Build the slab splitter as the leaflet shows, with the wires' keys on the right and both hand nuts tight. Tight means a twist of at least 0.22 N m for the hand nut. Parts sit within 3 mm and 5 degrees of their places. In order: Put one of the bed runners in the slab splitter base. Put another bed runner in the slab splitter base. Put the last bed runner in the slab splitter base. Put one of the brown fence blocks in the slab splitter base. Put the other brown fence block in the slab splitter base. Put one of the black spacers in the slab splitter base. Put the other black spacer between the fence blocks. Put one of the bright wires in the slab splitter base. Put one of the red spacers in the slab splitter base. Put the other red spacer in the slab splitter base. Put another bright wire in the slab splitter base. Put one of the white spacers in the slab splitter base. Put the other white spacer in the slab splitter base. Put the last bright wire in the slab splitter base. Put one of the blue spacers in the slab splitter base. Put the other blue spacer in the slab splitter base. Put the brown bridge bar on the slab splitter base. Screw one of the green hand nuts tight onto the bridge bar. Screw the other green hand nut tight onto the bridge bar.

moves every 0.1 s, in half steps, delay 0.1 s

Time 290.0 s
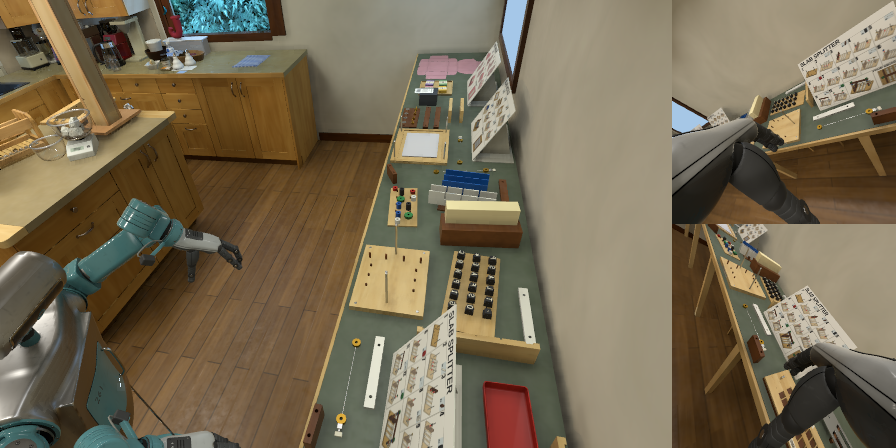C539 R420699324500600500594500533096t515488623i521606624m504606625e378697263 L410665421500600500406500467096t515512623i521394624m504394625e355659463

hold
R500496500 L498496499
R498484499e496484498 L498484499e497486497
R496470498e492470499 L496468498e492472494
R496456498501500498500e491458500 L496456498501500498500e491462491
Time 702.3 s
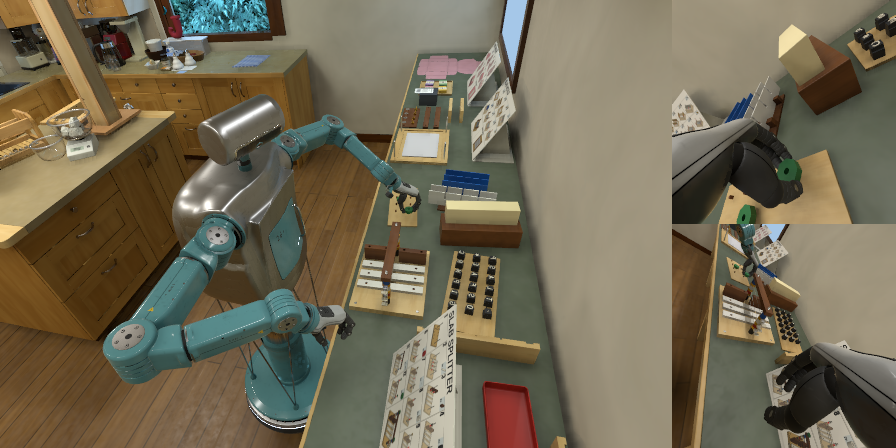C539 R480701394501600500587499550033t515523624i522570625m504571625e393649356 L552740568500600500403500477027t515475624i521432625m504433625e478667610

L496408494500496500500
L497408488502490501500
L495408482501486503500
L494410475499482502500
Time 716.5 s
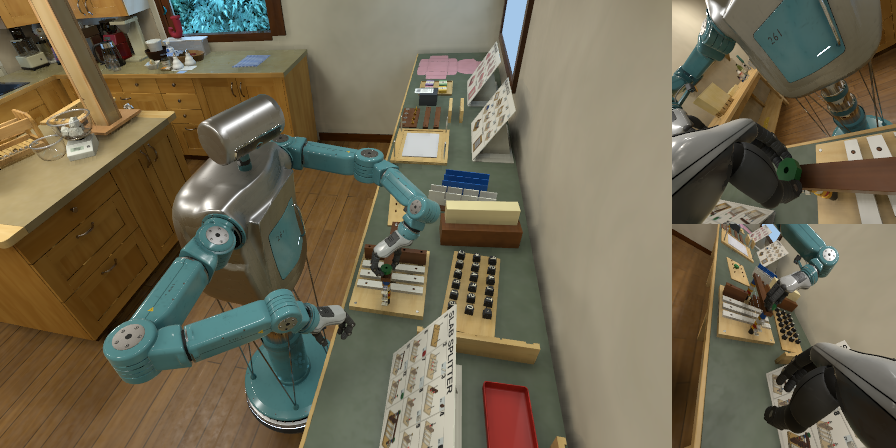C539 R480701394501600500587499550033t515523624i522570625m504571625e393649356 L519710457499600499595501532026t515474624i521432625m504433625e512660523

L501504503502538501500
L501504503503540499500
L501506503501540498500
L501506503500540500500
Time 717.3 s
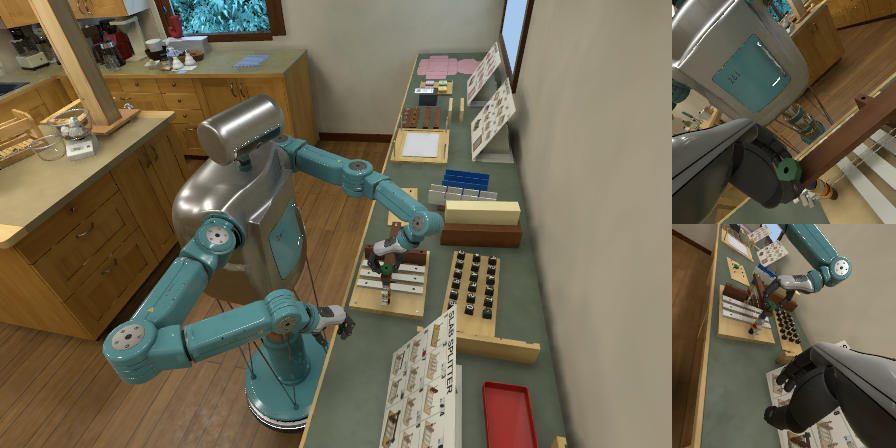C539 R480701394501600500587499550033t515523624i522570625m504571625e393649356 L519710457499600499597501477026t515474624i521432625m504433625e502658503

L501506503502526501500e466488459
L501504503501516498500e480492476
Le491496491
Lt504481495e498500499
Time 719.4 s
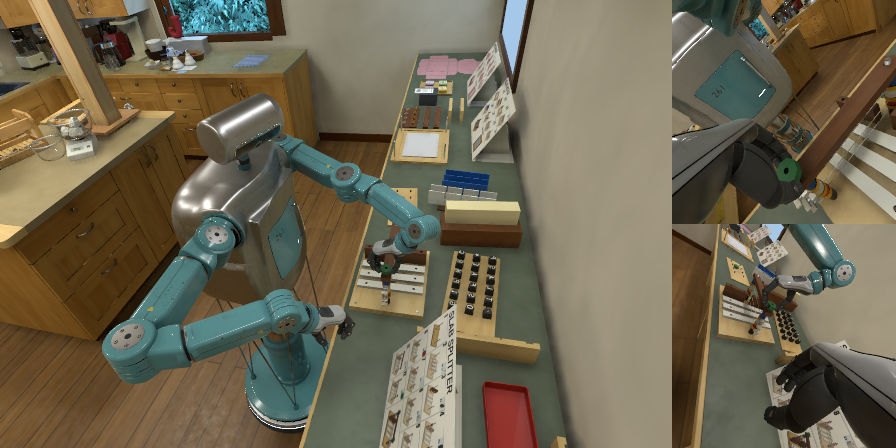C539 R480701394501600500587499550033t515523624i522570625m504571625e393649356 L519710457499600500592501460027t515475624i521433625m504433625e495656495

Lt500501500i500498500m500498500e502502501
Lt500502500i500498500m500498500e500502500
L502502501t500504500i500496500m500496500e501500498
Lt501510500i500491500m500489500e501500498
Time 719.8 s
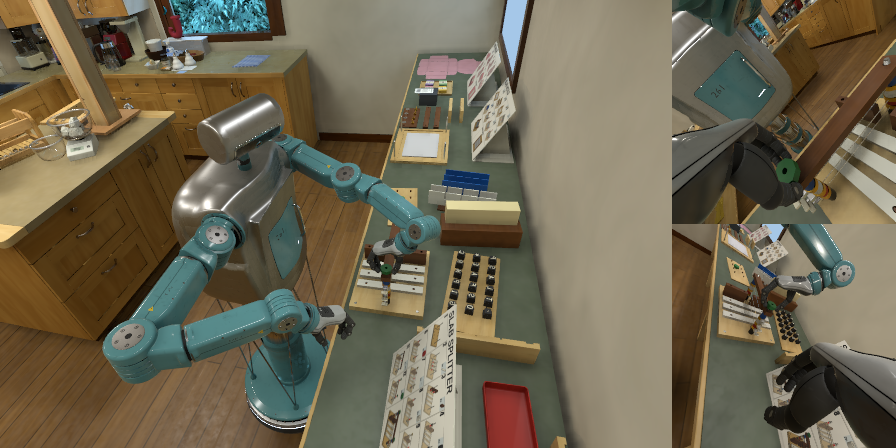C539 R480701394501600500586499550033t515523624i522570625m504571625e393649356 L519710458499600500592501460032t514477624i521430625m504431625e495656496

Lt501508500i500491500m500488500
Lm500492500
Lm500498500
hold
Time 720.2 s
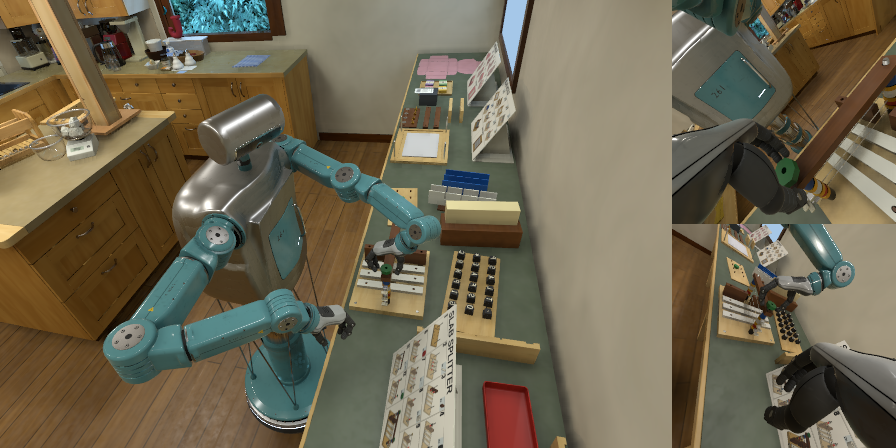C539 R480701394501600500587499550033t515523624i522570625m504571625e393649356 L520710458499600500592501460050t515486624i521421625m504419625e495656495

hold
L500502500500474500500
L500502500500436500500e566492587
L504498502500412500500e578500616
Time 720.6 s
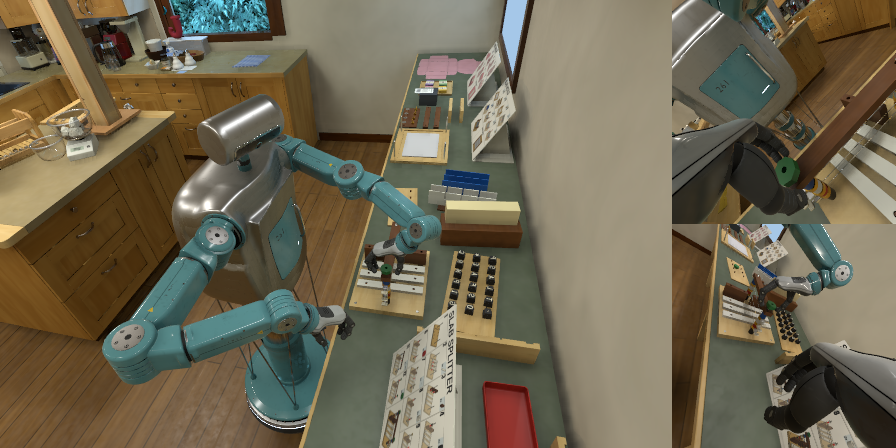C539 R480701394501600500587499550033t515523624i522570625m504571625e393649356 L519711457499600501596501472051t515486624i521420625m504420625e498655498

L504496502500404500500e565512623
L500496500499404502500e551514621
L501496498497404501500e537506617
L500500500500404500500e526498613
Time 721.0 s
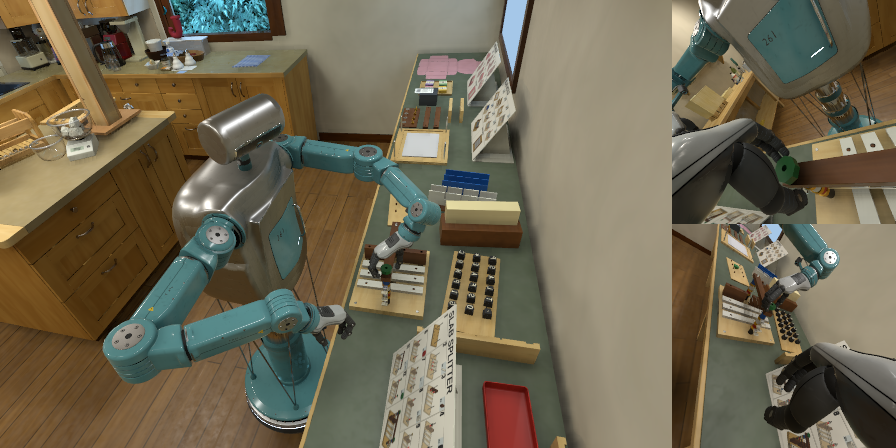C539 R480701394501600500587499550033t515523624i522570625m504571625e393649356 L520710458500600501592500539051t515486624i521420625m504420625e511656522

L499500502500404500500e518486602
L499500502499404502500e510472590
L500498500497404501500e502456573
L500498500498412499500e498444549
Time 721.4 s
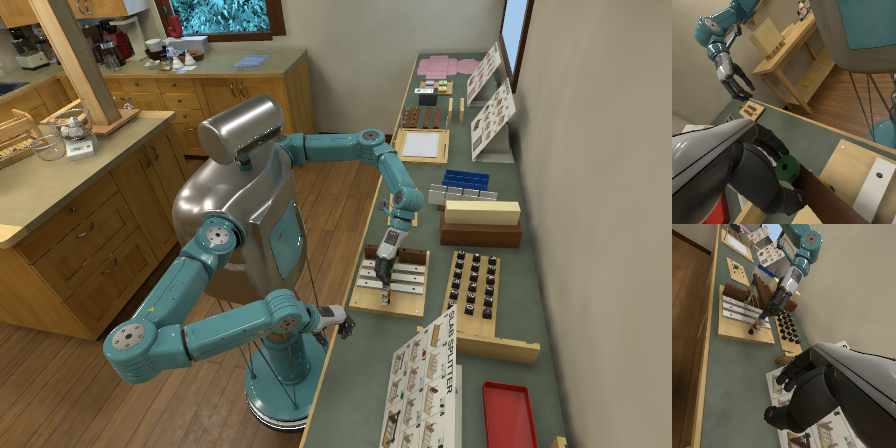C539 R480701394501600500587499550033t515523624i522570625m504571625e393649356 L520711458500600501545499589051t515486624i521420625m504420625e515653543

L500496500498424499500e494432528
L500500500500432500500e491426505
L500500500499434502500e489434491
L497498501499436502500e494468495
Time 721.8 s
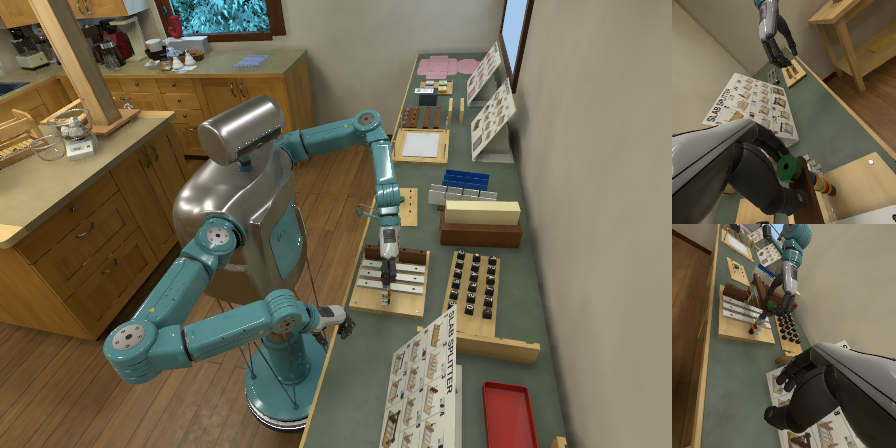C539 R480701394500600500587499550033t515523624i522570625m504571625e393650356 L520711458500600501492499600051t515486624i521420625m504420625e514639549

L497498503500436500500e503508499
Re501502498 L500502500500424500500e505522489
L503498497500412500500e502514466
L502498496501406498500e499504447
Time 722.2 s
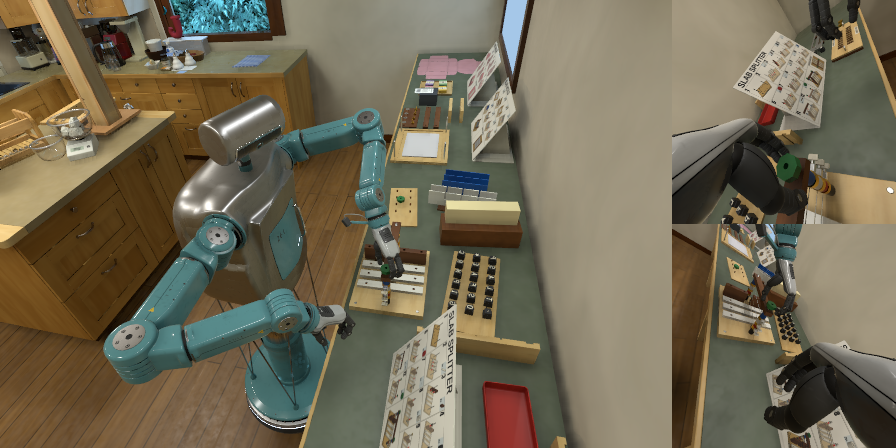C539 R480701394500600500586500550033t515523624i522570625m504571625e393650356 L520711458499600501443498582051t515486624i521420625m504420625e514637548

L501500498501404498500e496504430
L501500498501404498500e491502422
L500502500501406498500e487506417
L498498499503406499500e482508418
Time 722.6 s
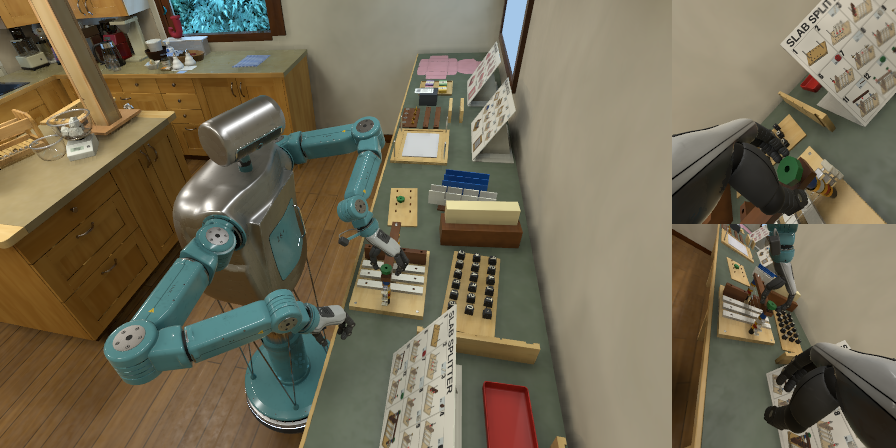C539 R480701394500600500587500550033t515523624i522570625m504571625e393650356 L520710458499600500404499527051t515486624i521420625m504420625e513639535

L498500499502404501500
L498502499502404501500e482550428
L500502500503406499500e482570437
L499502502503406499500
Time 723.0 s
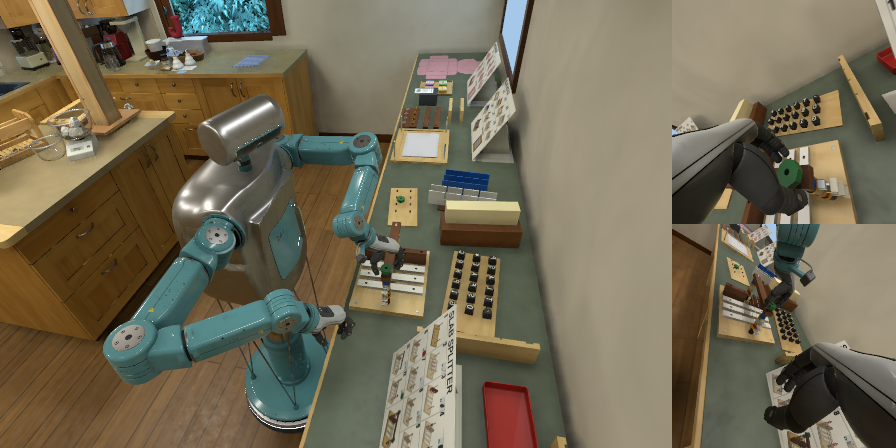C539 R480701394501600500587499550033t515523624i522570625m504571625e393650356 L520710457499600500409499459051t515486624i521420625m504420625e510644519

L497502501502408501500
L497498497502426501500e472508450
L498498495503450499500e477490463
L500498496501476498500e487488481
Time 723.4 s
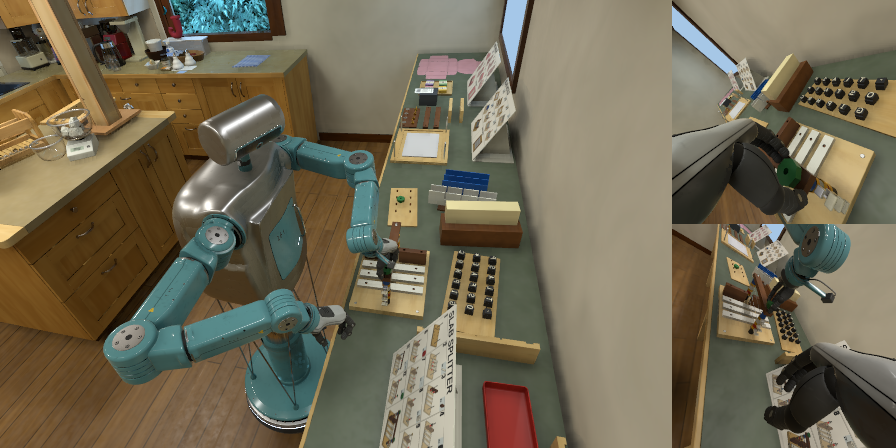C539 R480701394501600500587499550033t515523624i522570625m504571625e393650356 L519710457499600501448500415051t515486624i521420625m504420625e505652507

L501500498500492500500
L500498500
hold
hold
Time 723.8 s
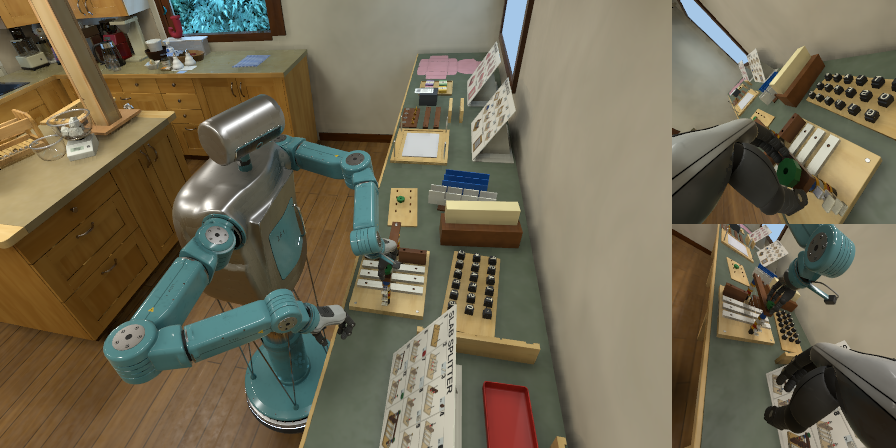C539 R480701394501600500587499550033t515523624i522570625m504571625e393650356 L519710457499600501454500411051t515486624i521420625m504420625e503651504

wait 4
L500498500
L501496498500498500500t500497500i500502500m500502500
Lt500494500i500505500m500504500
Lm500504500
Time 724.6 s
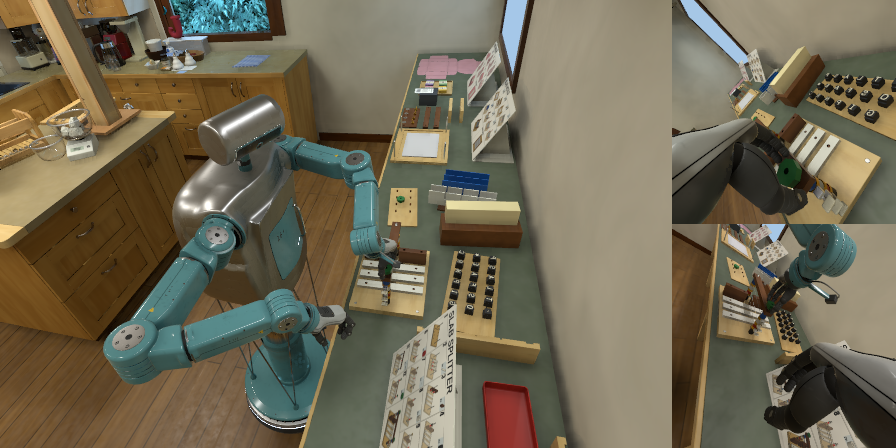C539 R480701394501600500587499550033t515523624i522570625m504571625e393650356 L519709457499600501455500411049t515485624i521421625m504421625e503651504

Lt500496500i500505500m500504500
Lt500496500i500504500m500504500
Li500504500m500504500
Lt500497500i500504500m500504500
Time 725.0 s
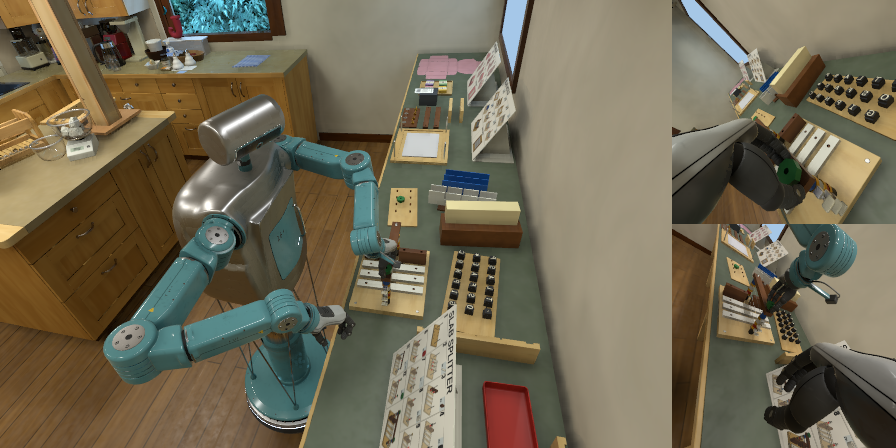C539 R480701394501600500587499550033t515523624i522570625m504571625e393650356 L519709457499600501455500411038t515480624i521427625m504426625e503651504

Lt500497500i500504500m500504500
Lt500497500i500504500m500504500
Lt500496500i500499500m500504500
L500500500t500496500m500499500
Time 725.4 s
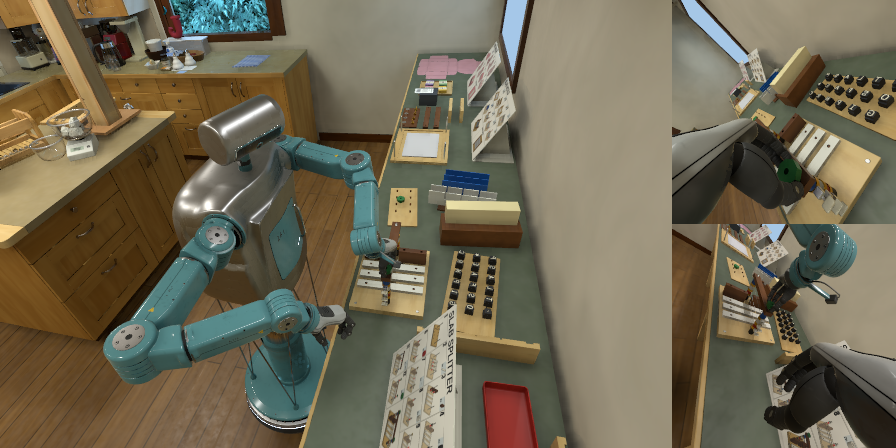C539 R480701394501600500587499550033t515523624i522570625m504571625e393650356 L519709457499600501455500411031t515476624i521430625m504430625e503651504

Lt500498500i500503500m500501500
Lt500491498i500508499m500503499
Lt501484496i500513497m500507498
Lt501482495i500513497m500507498
Lt501481494i500514496m500507498
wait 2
L500500500500516500500
